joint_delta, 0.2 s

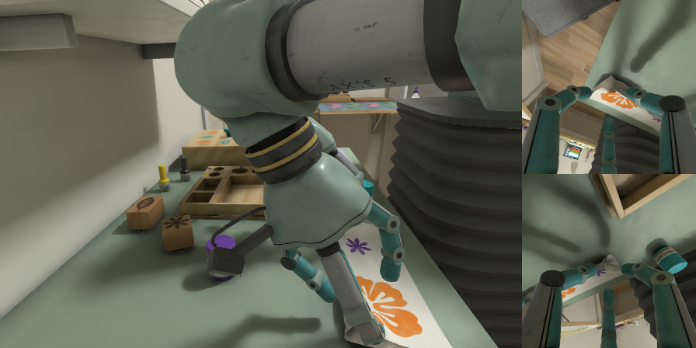R joints 88 -13 -97 62 -98 111 8, 386 154 51, -46 0 -89, -77 -50 39, 42, tips 0 -29 146, 25 15 146, -25 15 146. L joints 88 56 -95 100 -120 130 -32, 386 338 51, -45 0 -89, 77 -50 -39, 58, tips 0 37 146, 32 -19 147, -32 -19 146. Torso joints 263. Base. Camera 455 566 261, 10 -93 -35, -99 -10 -3

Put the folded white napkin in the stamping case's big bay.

R523512514546487483542501t500500500i500500500m500501500 L516513513525496498514499t500500500i500500500m500500500 B500500500
